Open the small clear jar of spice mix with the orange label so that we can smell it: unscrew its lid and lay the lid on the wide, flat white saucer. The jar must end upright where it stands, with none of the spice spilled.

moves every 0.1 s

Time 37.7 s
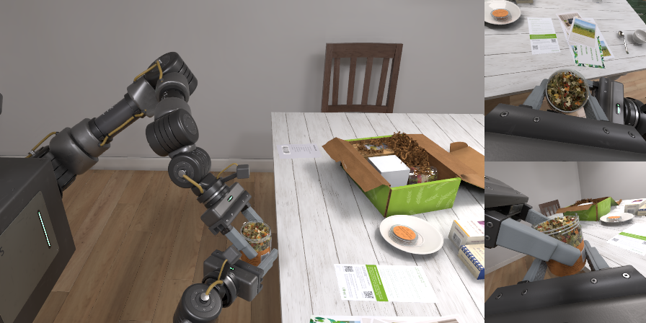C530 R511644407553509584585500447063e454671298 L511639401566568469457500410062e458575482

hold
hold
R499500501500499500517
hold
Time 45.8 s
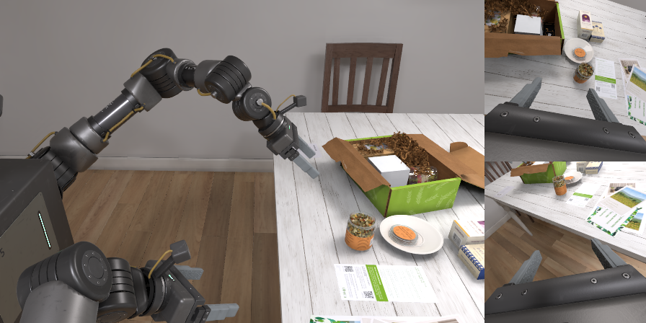C530 R490636370564557552563500422096e454606275 L546621454571571495494500400088e451576498

hold
hold
hold
hold
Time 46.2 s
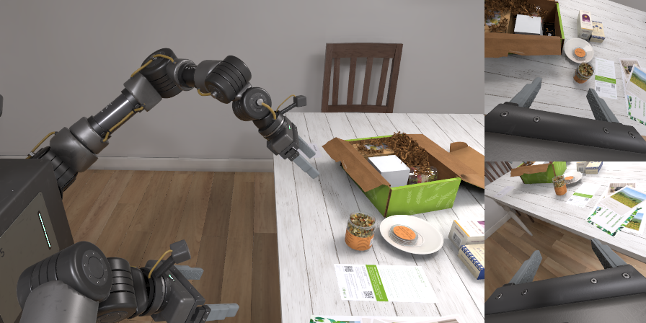C530 R490636370564557552563500422096e454606275 L546621454570571496494500400088e451576498

hold
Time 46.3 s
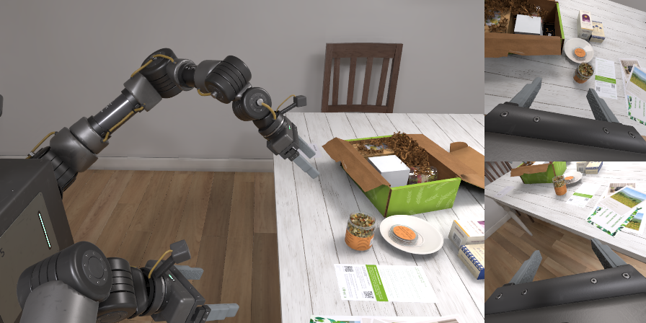C530 R490636370564557552563500422096e454606275 L546621454570571496494500400088e451576498

L500499500
done
